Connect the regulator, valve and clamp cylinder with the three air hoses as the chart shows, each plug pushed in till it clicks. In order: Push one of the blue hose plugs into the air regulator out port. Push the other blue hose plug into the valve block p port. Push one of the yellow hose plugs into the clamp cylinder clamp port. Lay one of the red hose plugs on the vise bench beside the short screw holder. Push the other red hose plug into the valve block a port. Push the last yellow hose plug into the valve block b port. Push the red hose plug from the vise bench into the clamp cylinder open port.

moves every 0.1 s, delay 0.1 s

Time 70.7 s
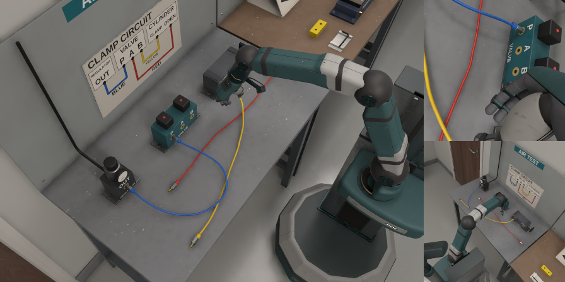C558 R522780474530588538412541474027t515526624i521568625m504568626e609709426

R500500501 B500500468
B499500481
R500500499 B493500490
B481500485
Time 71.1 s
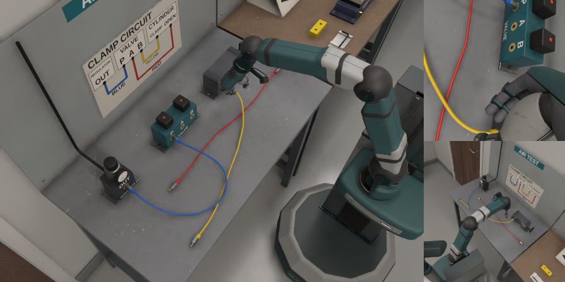C558 R527780485533588535410541482027t515526624i521568625m504568626e609709429

B465501474
R502499503 B452501463
B443502457
B439502452
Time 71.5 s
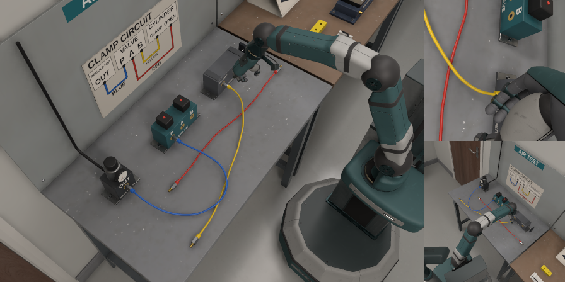C558 R540780503535588533409541488027t515526624i521568625m504568626e619709441

B440503452
B445502456
B454502464
B466501474
